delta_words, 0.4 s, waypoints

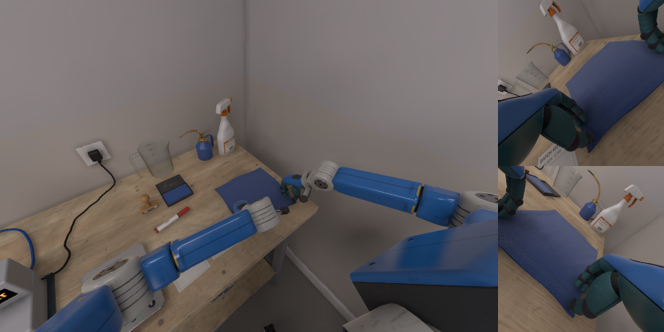R 159 608 493, 0 100 0, -57 0 82, 22, tips 15 28 124, 21 64 126, 4 65 125. L -15 609 374, 0 100 0, 57 0 -82, 21, tips 15 -29 125, 21 -65 125, 3 -65 125. Base. Head -19 42. Camera 676, 0 67 74, 100 0 0

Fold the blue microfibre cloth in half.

R left 9 up 27 away 13 open 6t500498500i499503499m499504500 L left 9 up 28 away 13 tipaway 0 open 7t500504500i500498501m501497500 B500500500
